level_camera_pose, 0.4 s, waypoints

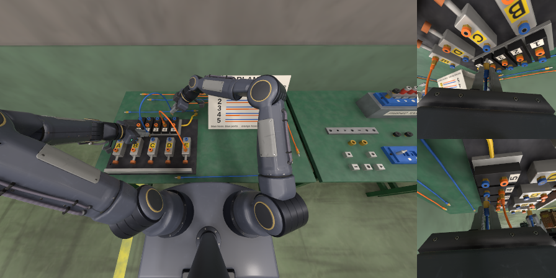R -194 579 514, -68 74 -1, 1 0 -100, 10. L -310 580 366, 43 78 44, -71 0 70, 10. Base. Head 0 60. Camera 714, 0 87 50, 100 0 0
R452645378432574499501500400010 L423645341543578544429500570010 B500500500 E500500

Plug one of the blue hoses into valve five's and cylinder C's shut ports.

R452649378431572499501500400000 L423649341545577545429500570000
